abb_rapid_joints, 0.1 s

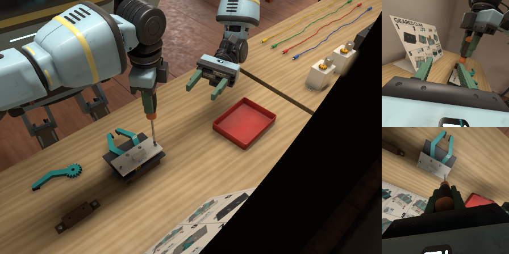R joints 126 -6 -87 92 -81 92 -128, 374 122 210, 0 0 -100, -73 69 0, 29. L joints -7 117 -16 125 -125 -57 12, 396 261 197, 42 -91 0, -91 -42 -1, 60. Torso joints 399. Base. Camera 838 -115 688, -53 42 -74, 60 80 2
T_ROB_R: MoveAbsJ [126.3,-6.2,-86.8,91.6,-81.1,91.9,-128.5], vmax, fine, tool0;
T_ROB_R: g_MoveTo 28.8;
T_ROB_L: MoveAbsJ [-6.6,117.0,-15.9,125.2,-124.6,-57.2,12.4], vmax, fine, tool0;
T_ROB_L: g_MoveTo 60.3;
Set_torso [399.2];
Set_base [0.0,0.0,0.0];

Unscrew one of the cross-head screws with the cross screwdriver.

T_ROB_R: MoveAbsJ [127.1,-6.4,-88.5,91.3,-80.0,90.2,-102.4], vmax, fine, tool0;
T_ROB_R: g_MoveTo 0.0;
T_ROB_L: MoveAbsJ [-8.1,116.5,-14.9,124.7,-124.9,-56.9,12.3], vmax, fine, tool0;
Set_torso [402.9];
